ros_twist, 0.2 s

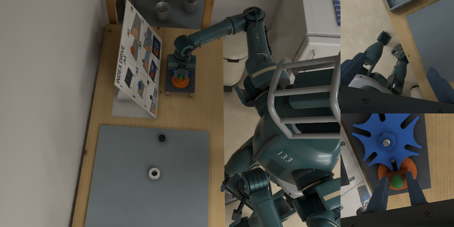R 230 -492 95, 0 0 -100, -92 39 0, 30. L 273 117 289, 0 0 -100, 50 -87 0, 110. Base. Camera 606 316 1460, -18 -42 -89, -94 34 3

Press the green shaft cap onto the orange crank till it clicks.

right_twist: {linear: {x: -0.004, y: 0.006, z: 0.046}, angular: {x: 0.00, y: 0.00, z: 0.00}}
right_gripper: {position: 0.030}
left_twist: {linear: {x: 0.000, y: 0.000, z: 0.000}, angular: {x: 0.00, y: 0.00, z: 0.00}}
left_gripper: {position: 0.110}
cmd_vel: {linear: {x: 0.000, y: 0.000}, angular: {z: 0.00}}
